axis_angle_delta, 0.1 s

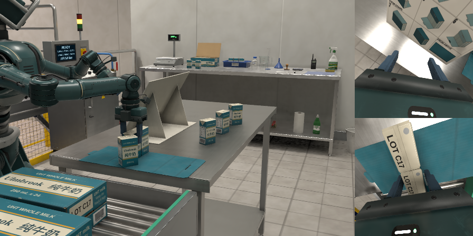R 527 -321 79, 0 0 -100, 82 -57 1, 54. L 488 169 181, 63 -11 -77, -17 -99 0, 78. Base. Camera 483 -1673 471, 15 96 -23, 99 -16 0

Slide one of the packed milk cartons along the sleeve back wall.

right position: 0.0 0.0 3.1; rotation: 0.10 -0.07 -0.99 0.3
left position: 0.0 0.0 0.0; rotation: -0.99 -0.12 -0.02 0.1
base: 0.0 0.0 0.0
